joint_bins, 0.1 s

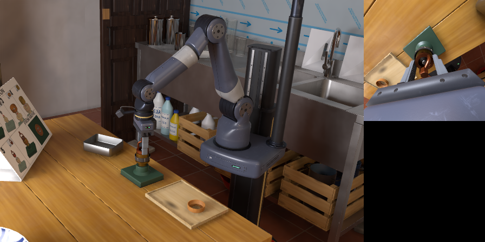R joints 21 32 90 0 58 -167, 469 -159 120, 0 0 -100, -57 -82 0, 45. Torso joints 463. Camera 1556 733 786, -77 -52 -36, -57 82 6

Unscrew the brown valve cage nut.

128 128 128 128 128 128 137 128
